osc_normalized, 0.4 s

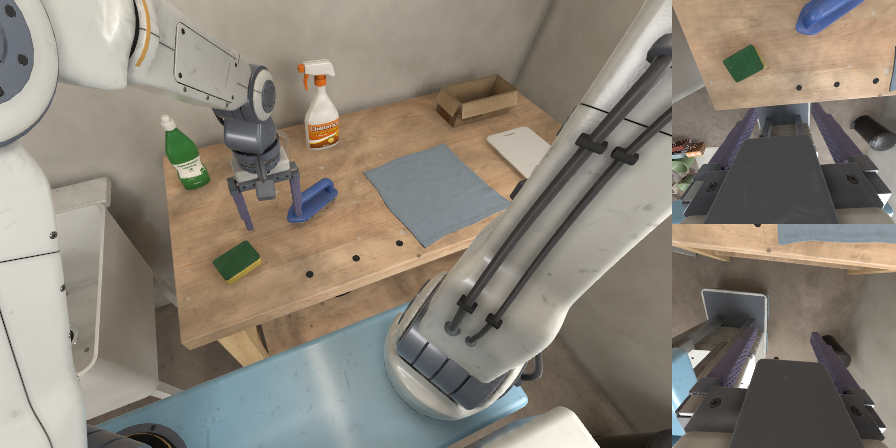R 399 -417 1083, 0 0 -100, 0 -100 0, 80. L 607 -53 1097, 0 0 -100, 0 -100 0, 80. Camera 229 -27 1555, 56 -22 -80, -37 -93 0

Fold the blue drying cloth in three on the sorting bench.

[0.125, 0.011, -0.026, 0.000, 0.001, -0.097, -0.75, 0.000, 0.000, 0.000, 0.000, 0.000, 0.000, -1.00]
